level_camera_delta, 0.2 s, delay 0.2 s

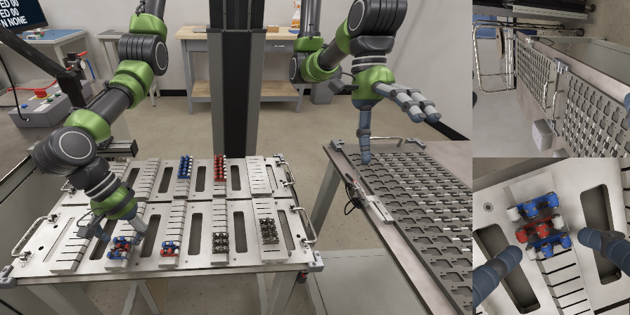R -257 467 307, -14 99 -1, -98 -14 17, 70, tips 0 -34 145, 12 31 147, -12 74 147. L 271 209 334, 6 47 -88, -3 88 47, 126, tips 0 75 145, 12 -74 147, -12 -74 147. Base. Camera 512, 1 61 80, 100 -2 0

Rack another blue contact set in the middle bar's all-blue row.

R500500500500500500492t500507500i500496501m500500500 L500500500i500500500m500500500 B500500500
